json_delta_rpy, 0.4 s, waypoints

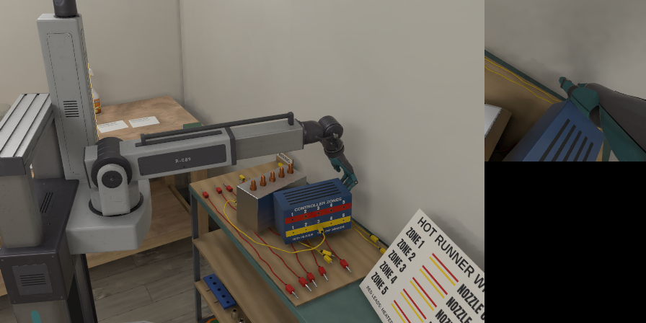R 762 100 1019, -32 -6 -95, 92 22 -32, 0, tips 64 96 80, 23 91 109, 5 93 116, -14 88 111, -47 73 95. Base. Camera 249 -1257 1884, 13 87 -48, 99 -14 1

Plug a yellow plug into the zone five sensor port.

{"arm": {"position": {"x": -14.1, "y": 12.7, "z": 1.8}, "rotation": {"roll": -0.7, "pitch": -0.8, "yaw": 1.3}, "thumb": {"thumb_x": 0.2, "thumb_y": -0.3, "thumb_z": -0.8}, "index": {"index_x": 1.0, "index_y": -8.6, "index_z": 0.1}, "middle": {"middle_x": 0.1, "middle_y": -0.7, "middle_z": 0.0}, "ring": {"ring_x": 1.0, "ring_y": -1.8, "ring_z": -1.0}, "little": {"little_x": 12.2, "little_y": -19.9, "little_z": -5.2}}, "base": {"forward": -0.1, "left": -0.1, "turn_left": 0.0}}
